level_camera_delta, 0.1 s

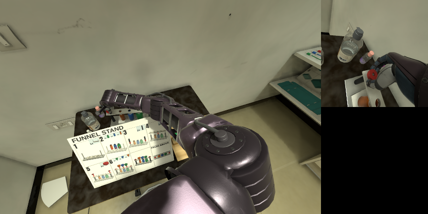R -310 612 442, 0 100 0, -73 0 68, 27, tips 12 19 104, 20 57 105, 5 59 105, -8 33 55, -18 33 50. Base. Head -42 52. Camera 742, 0 79 61, 100 0 0

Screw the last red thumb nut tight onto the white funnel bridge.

R500499501500484501496t500505499i500498499m500499500r500500500l500500500 B500500500 E500500
